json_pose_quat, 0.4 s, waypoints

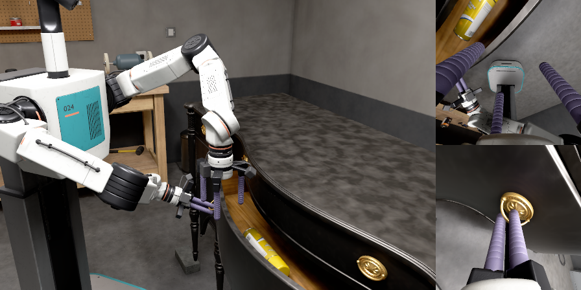R 468 236 755, 80 43 -43, 37 21 90, 10. L 614 -17 937, 0 0 -100, 26 -97 0, 111. Camera 990 -897 1476, -37 86 -35, 92 40 0
{"right": {"position": [0.468, 0.236, 0.755], "rotation": [0.275, 0.430, 0.727, 0.460], "gripper": 0.010}, "left": {"position": [0.614, -0.017, 0.937], "rotation": [0.001, -0.992, -0.129, 0.000], "gripper": 0.111}}

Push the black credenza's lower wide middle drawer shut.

{"right": {"position": [0.526, 0.295, 0.753], "rotation": [0.275, 0.431, 0.725, 0.462], "gripper": 0.000}, "left": {"position": [0.615, -0.017, 0.937], "rotation": [-0.001, -0.992, -0.129, 0.004]}}
